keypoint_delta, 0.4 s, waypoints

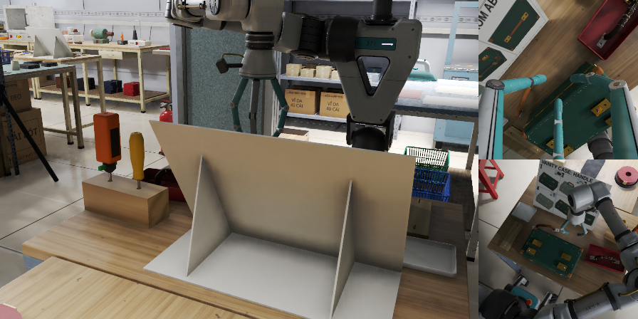R 42 277 927, -1 100 0, 18 0 98, 50, tips 0 -32 200, 27 16 199, -27 16 200. Camera 1222, 0 32 95, 100 -1 0

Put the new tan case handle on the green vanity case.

R636521435505500498496501499t500500500i499500500m500500500
